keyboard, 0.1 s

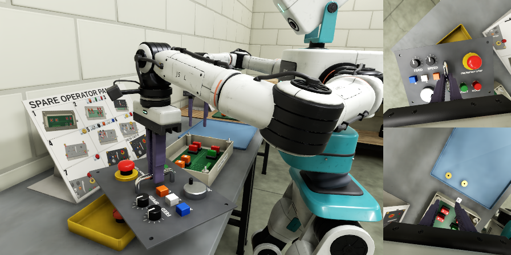R 36 301 1035, 0 100 -1, 100 0 0, 49. L -72 279 523, 0 100 0, -60 0 80, 12. Base. Camera 407, 1 30 96, 100 -3 0

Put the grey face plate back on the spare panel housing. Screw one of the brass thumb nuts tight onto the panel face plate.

R> d1 r1 w10 q4 x8 L> d8 w18 e4 x12
